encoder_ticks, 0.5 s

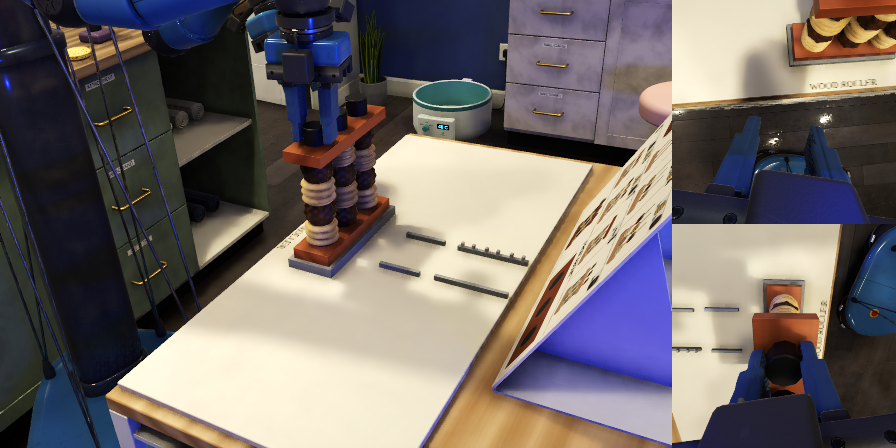R joints -28 50 55 0 -105 91, 623 77 202, -1 -1 -100, -89 -46 1, 30. L joints 0 -6 134 0 -103 0, 445 218 182, 42 0 -91, 0 -100 0, 41. Torso joints 780. Base. Camera 1271 -483 559, -64 58 -50, 70 71 -7
1726,2618,2672,2046,849,3084,30,2053,1978,3573,2049,877,2047,41,780,0,0,2048

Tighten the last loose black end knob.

1728,2613,2680,2048,851,3794,45,2052,1978,3572,2049,877,2048,41,780,0,0,2048
